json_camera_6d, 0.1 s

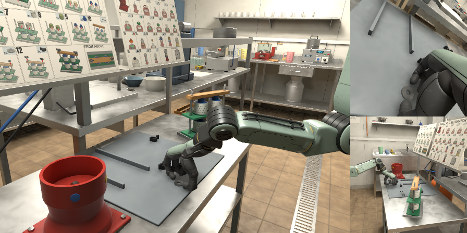R 13 204 772, -4 95 31, -63 -27 73, 23, tips 22 27 129, 23 86 130, 8 52 90, -14 48 80. Base. Camera 442, 4 -95 -31
{"arm": {"position": [0.013, 0.204, 0.772], "rotation": [-0.779, 0.169, -0.604, -0.626, -0.266, 0.733], "gripper": 0.023, "thumb": [0.022, 0.027, 0.129], "index": [0.023, 0.086, 0.130], "middle": [0.008, 0.052, 0.090], "ring": [-0.014, 0.048, 0.080]}, "base": [0.000, 0.000, 0.000]}

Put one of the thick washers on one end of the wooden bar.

{"arm": {"position": [0.014, 0.204, 0.772], "rotation": [-0.778, 0.170, -0.604, -0.627, -0.266, 0.733], "gripper": 0.020, "thumb": [0.022, 0.030, 0.129], "index": [0.023, 0.083, 0.130], "middle": [0.008, 0.052, 0.089], "ring": [-0.013, 0.048, 0.081]}, "base": [0.000, 0.000, 0.000]}
